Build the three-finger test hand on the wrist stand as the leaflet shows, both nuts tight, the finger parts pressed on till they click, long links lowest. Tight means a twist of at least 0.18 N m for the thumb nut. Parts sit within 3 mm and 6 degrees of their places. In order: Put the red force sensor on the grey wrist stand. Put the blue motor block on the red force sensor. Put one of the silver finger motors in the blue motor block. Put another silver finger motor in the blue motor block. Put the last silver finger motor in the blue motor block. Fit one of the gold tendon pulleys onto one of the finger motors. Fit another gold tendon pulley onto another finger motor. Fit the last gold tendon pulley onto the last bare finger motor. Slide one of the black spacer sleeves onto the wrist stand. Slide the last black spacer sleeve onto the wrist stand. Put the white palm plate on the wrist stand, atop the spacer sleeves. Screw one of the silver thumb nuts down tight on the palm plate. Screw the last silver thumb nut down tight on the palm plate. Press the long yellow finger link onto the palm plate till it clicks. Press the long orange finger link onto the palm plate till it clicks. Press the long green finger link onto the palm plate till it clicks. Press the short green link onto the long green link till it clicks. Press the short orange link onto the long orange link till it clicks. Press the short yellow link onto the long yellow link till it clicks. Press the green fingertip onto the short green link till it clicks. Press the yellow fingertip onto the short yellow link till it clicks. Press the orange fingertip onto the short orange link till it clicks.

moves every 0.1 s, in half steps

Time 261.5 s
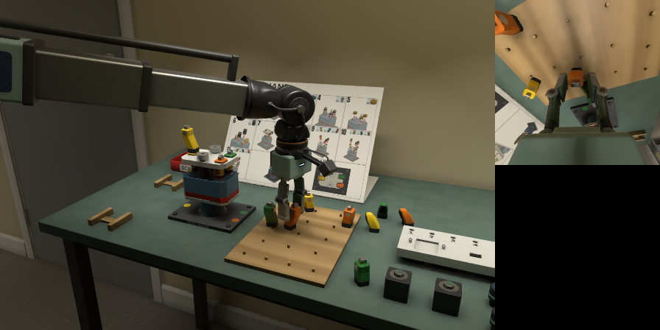C520 R519601452500600500428500430036e495539445

R503534501
R500518500
hold
hold
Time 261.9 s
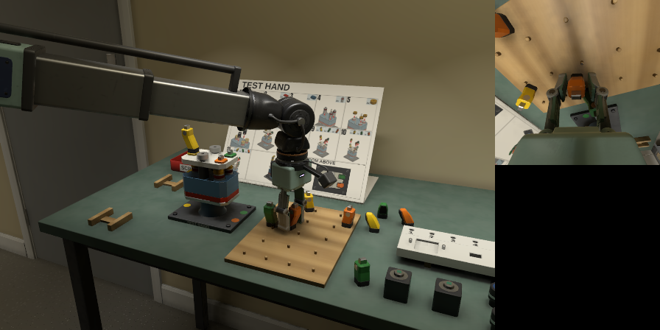C520 R520606452500600500428500430036e496543445

R500500500500500500464
hold
hold
hold
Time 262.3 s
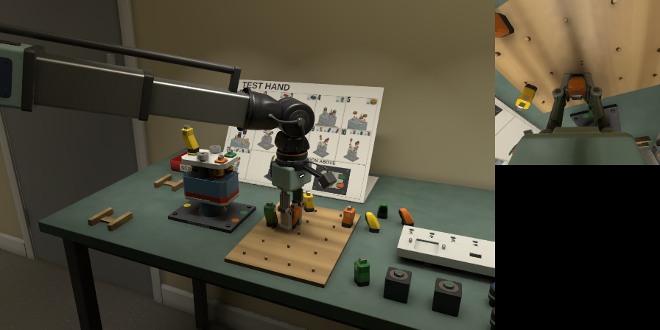C520 R520606452500600500428500430021e496543445

hold
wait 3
R497472499
R496442500
R484414504500498500500
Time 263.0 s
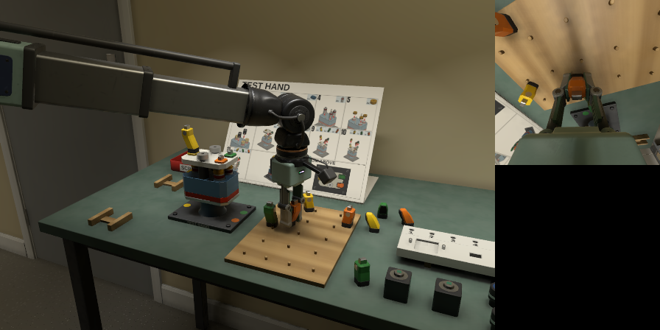C520 R519602452500600500428500430021e495540445

R473404509500494500500
R458400515500490500500
R446400520500486500500
R427406528500480500500
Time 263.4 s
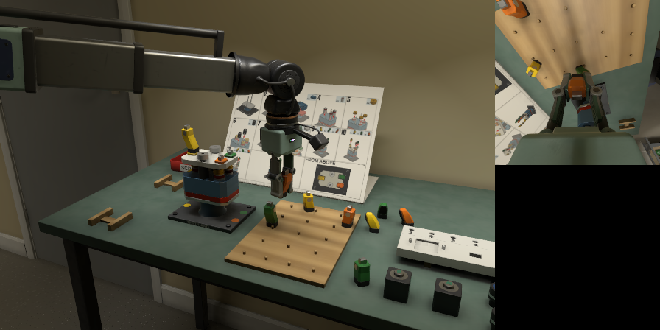C520 R513585454500600500432500427021e489525447

R410412532500478500500
R400416536500476500500
R397418538500474500500
R401424538500474500500
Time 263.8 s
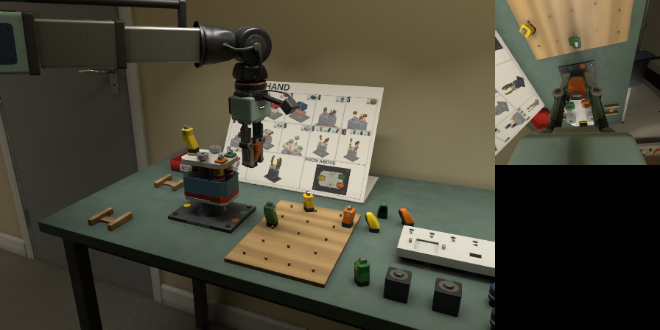C520 R497570460501600500443500418021e473512451

R407438536501476502500
R431470526501482502500
R457500517501488502500
R480518508
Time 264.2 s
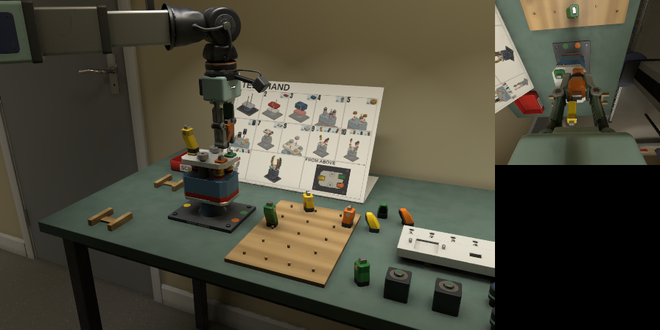C520 R484563465500600500453500412021e461506455

R491518506
hold
R498504501
hold
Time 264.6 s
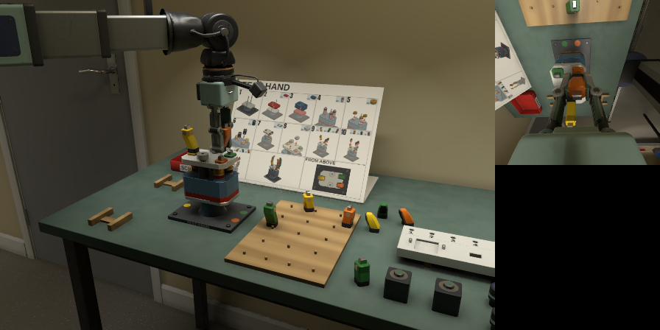C520 R483565466500600500454500411021e460508455

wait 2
R500502500
R502508499
R501512497
R501514497
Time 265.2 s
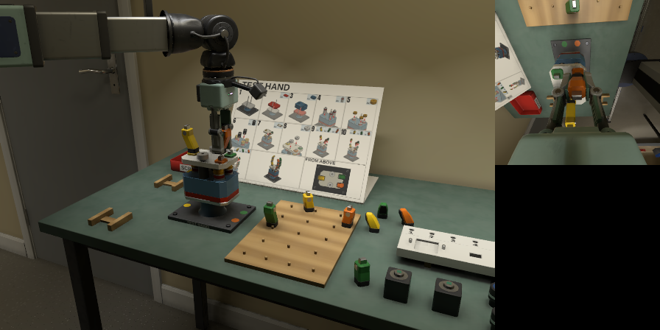C520 R483566466500600500454500411021e460509455

R501514497
R500514500
R501514502
R501514502
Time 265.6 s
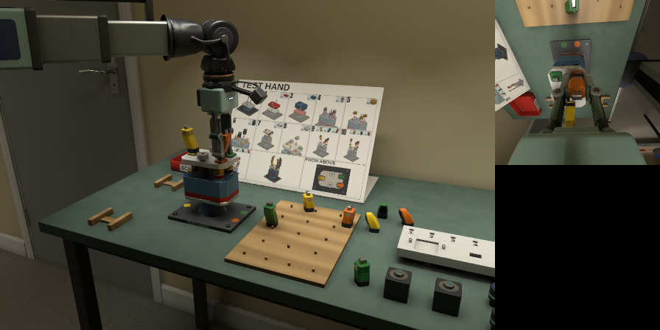C520 R483569465500600500454500411021e460511455

R503516501
R503512501
R503510501
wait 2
R503506501
R502504499500500500515
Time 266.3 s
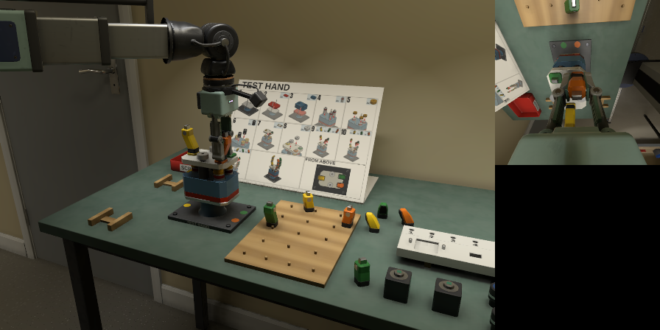C520 R483570466500600500454500411021e460512455

R502502499500500500508
hold
hold
hold
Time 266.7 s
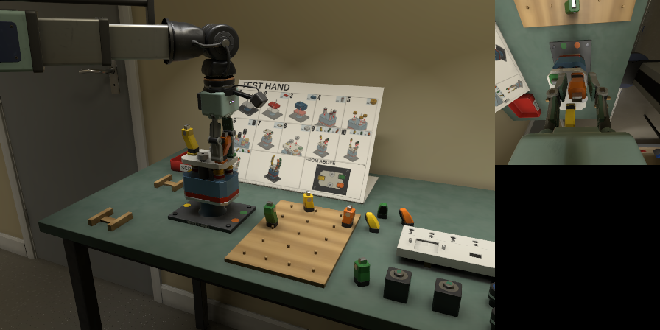C520 R483570465500600500454500411036e460512455

hold
hold
hold
hold
R487464505
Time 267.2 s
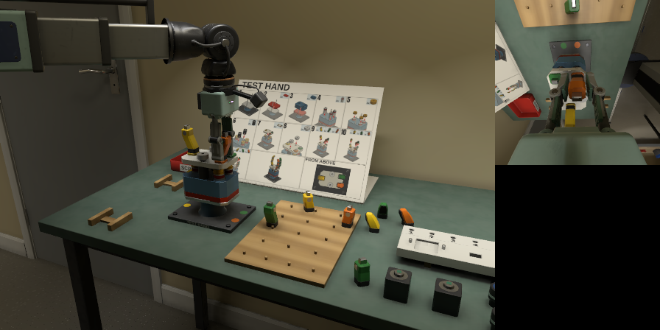C520 R483570465500600500454500411029e460512455

R475426508500500500507
R468396511
R472392511
R490408506499500503500
